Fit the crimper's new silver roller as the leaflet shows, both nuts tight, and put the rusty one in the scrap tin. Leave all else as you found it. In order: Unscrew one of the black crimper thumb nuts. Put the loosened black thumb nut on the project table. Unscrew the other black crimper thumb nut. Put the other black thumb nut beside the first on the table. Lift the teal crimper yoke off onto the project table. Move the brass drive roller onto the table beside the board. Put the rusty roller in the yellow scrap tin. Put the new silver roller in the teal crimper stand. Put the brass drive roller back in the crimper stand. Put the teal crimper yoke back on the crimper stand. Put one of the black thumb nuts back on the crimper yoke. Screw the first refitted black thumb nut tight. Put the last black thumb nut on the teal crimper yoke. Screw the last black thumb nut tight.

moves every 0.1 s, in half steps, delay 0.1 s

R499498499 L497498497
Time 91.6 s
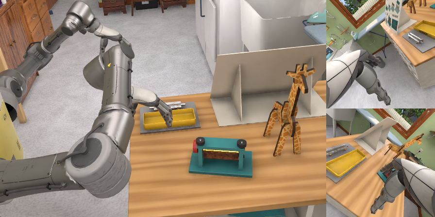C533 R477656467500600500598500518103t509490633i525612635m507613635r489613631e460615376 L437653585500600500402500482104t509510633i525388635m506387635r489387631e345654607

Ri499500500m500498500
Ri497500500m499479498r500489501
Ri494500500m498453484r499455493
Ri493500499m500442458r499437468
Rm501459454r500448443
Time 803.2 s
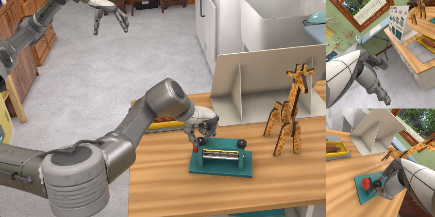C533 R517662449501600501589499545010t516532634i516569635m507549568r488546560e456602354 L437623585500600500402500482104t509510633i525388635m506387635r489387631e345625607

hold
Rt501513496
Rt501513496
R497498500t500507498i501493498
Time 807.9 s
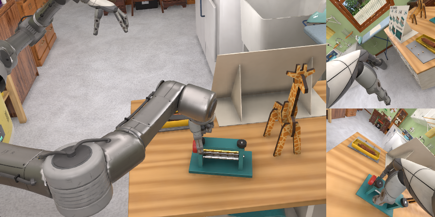C533 R516662449504600501514498599039t512510634i516584635m507547580r489543571e457603356 L437623585500600500402500482104t509510633i525388635m506387635r489387631e345625607

Ri500495500
Rt500502500i500495500
Rt500502500i500495500
Rt501503500i500495500
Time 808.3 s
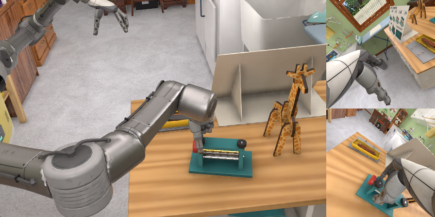C533 R516662449504600501514498599034t512512634i516579636m507547580r489543571e457603356 L437623585500600500402500482104t509510633i525388635m506387635r489387631e345625607

Rt501504500i500495500
Rt501504500i500497500
Rt501505500i500499500
Rt501505500
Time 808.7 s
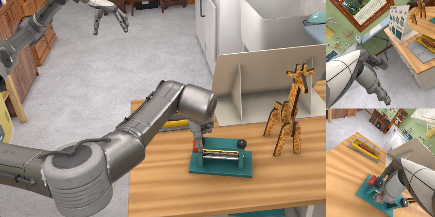C533 R516662449504600501514498599028t513517634i516576636m507547580r489543571e457603356 L437623585500600500402500482104t509510633i525388635m506387635r489387631e345625607

Rt501505500
Rt501505500
Rt501505500
Rt501505500
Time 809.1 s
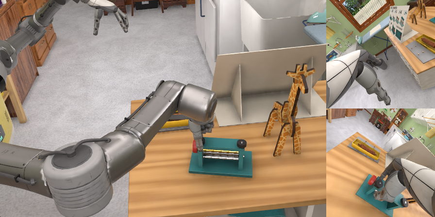C533 R516662449504600501514498599022t514523634i516576636m507547580r489543571e457603356 L437623585500600500402500482104t509510633i525388635m506387635r489387631e345625607

Rt501505500
Rt501505500
Rt501504500
Rt501504500
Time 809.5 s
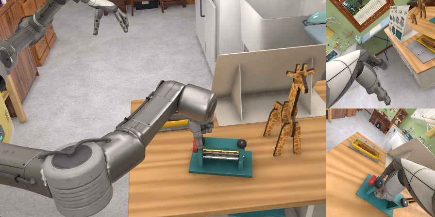C533 R516662449504600501514498599016t515529634i516576636m507547580r489543571e457603356 L437623585500600500402500482104t509510633i525388635m506387635r489387631e345625607

Rt501504500
Rt501504500
Rt501504500
Rt501504500
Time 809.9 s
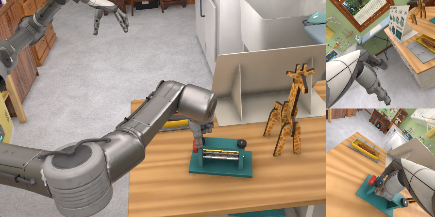C533 R516662449504600501514498599011t516534634i516576636m507547580r489543571e457603356 L437623585500600500402500482104t509510633i525388635m506387635r489387631e345625607

Rt500499500i500498500
Rt500504498i500492498m500500499
Rt501509497i502487497m500500497r500500497
Rt501514496i502483496m500500496
Rt501513496i502485496r500500497
R499498496t501513496m500500497r500500497
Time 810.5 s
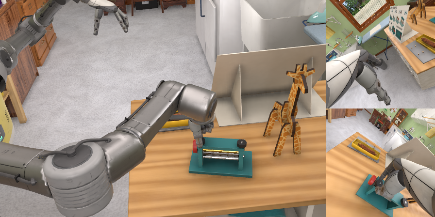C533 R516662449504600501515498599008t516535634i516574635m507547576r489543568e457603356 L437623585500600500402500482104t509510633i525388635m506387635r489387631e345625607

Rt501512496m500500497r500500497
Rt501512496m500500497r500500497
R499498499t501512496m500500497r500501497
Rt501512496m500500497r500501497
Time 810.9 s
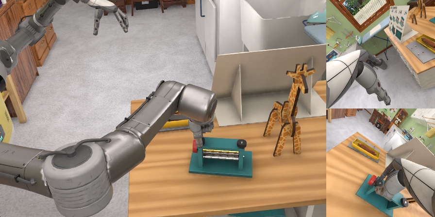C533 R516662449504600501515498599008t516536633i516574635m507547573r489544564e457603356 L437623585500600500402500482104t509510633i525388635m506387635r489387631e345625607

Rt501512496m500500497r500501497
Rt501512497m500500497r500501498
Rt501512497m500501498
Rt501512497m500501498r500502499
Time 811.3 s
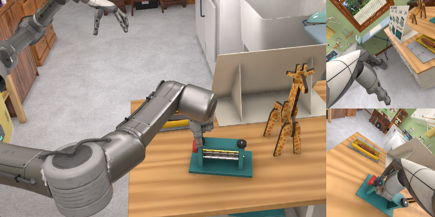C533 R516662449504600501515498599009t516535634i516574635m507548569r489545561e457603356 L437623585500600500402500482104t509510633i525388635m506387635r489387631e345625607

Rt501513496m500502499
Rt501513496m500501499
Rt501513496
Rt501513496
Rt501513496
Rt501513496
Rt501513496
Rt501513496
R499498496500508500500t501513496
R499498496500516500500t501513496
